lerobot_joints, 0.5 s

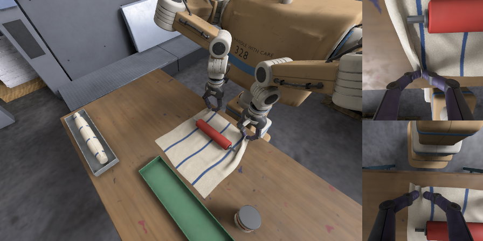R joints 108 -2 -107 122 -67 4 123, 245 -67 23, 0 0 -100, 0 100 0, 6, tips 0 -15 142, 0 8 141. L joints 110 8 -115 131 -61 0 -62, 252 130 14, 0 0 -100, 0 -100 0, 0, tips 0 6 144, 0 -9 144. Torso joints 480. Base. Camera 684 265 596, -38 -51 -77, -75 66 -6
{"right_j1.pos": 107.7, "right_j2.pos": -2.5, "right_j3.pos": -107.2, "right_j4.pos": 122.0, "right_j5.pos": -66.7, "right_j6.pos": 4.5, "right_j7.pos": 123.2, "right_grip.pos": 5, "right_thumb_x.pos": 0.0, "right_thumb_y.pos": -14.5, "right_thumb_z.pos": 142.4, "right_index_x.pos": 0.0, "right_index_y.pos": 8.4, "right_index_z.pos": 141.1, "left_j1.pos": 110.3, "left_j2.pos": 8.3, "left_j3.pos": -115.1, "left_j4.pos": 130.7, "left_j5.pos": -61.2, "left_j6.pos": 0.3, "left_j7.pos": -61.8, "left_grip.pos": 0, "left_thumb_x.pos": 0.0, "left_thumb_y.pos": 6.4, "left_thumb_z.pos": 143.7, "left_index_x.pos": 0.0, "left_index_y.pos": -8.9, "left_index_z.pos": 144.1, "t1.pos": 480.1, "forward.pos": 0.0, "left.pos": 0.0, "turn_left.pos": 0.0}

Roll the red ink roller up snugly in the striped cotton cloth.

{"right_j1.pos": 106.6, "right_j2.pos": -2.8, "right_j3.pos": -108.1, "right_j4.pos": 121.4, "right_j5.pos": -66.5, "right_j6.pos": 3.2, "right_j7.pos": 122.8, "right_grip.pos": 24, "right_thumb_x.pos": 0.0, "right_thumb_y.pos": -23.4, "right_thumb_z.pos": 145.7, "right_index_x.pos": 0.0, "right_index_y.pos": 23.6, "right_index_z.pos": 147.1, "left_j1.pos": 110.0, "left_j2.pos": 8.2, "left_j3.pos": -115.3, "left_j4.pos": 130.5, "left_j5.pos": -61.3, "left_j6.pos": 0.1, "left_j7.pos": -61.8, "left_grip.pos": 0, "left_thumb_x.pos": 0.0, "left_thumb_y.pos": -20.9, "left_thumb_z.pos": 125.2, "left_index_x.pos": 0.0, "left_index_y.pos": 30.6, "left_index_z.pos": 114.6, "t1.pos": 480.0, "forward.pos": 0.0, "left.pos": 0.0, "turn_left.pos": 0.0}
